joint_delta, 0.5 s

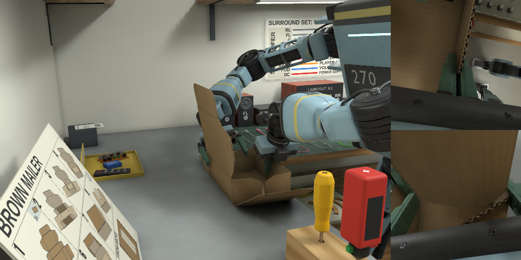R joints 85 53 -105 86 -11 47 -104, 466 -175 890, 3 94 -35, 98 -9 -18, 110. L joints 84 12 -96 100 68 -55 -1, 359 -107 858, -3 -47 -88, -100 2 2, 3. Torso joints 478. Base. Camera 819 807 1230, -25 -94 -24, -96 26 -3

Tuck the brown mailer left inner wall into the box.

R481506515507490496449500 L501498501496507497498497 B500500500
